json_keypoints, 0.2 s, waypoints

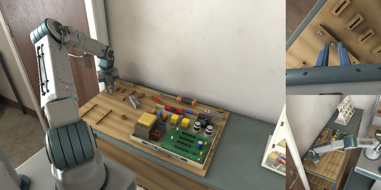R 550 323 46, 0 0 -100, 80 -60 0, 19. Base. Camera -158 -390 702, 67 47 -57, 56 -83 -2
{"arm": {"points": [549.9, 323.4, 165.8, 534.2, 335.2, 45.8, 565.6, 311.8, 45.8]}, "base": [0.0, 0.0, 0.000]}

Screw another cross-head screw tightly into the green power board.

{"arm": {"points": [550.3, 324.3, 156.7, 534.6, 336.1, 36.7, 565.9, 312.7, 36.7]}, "base": [0.0, -0.1, 0.000]}
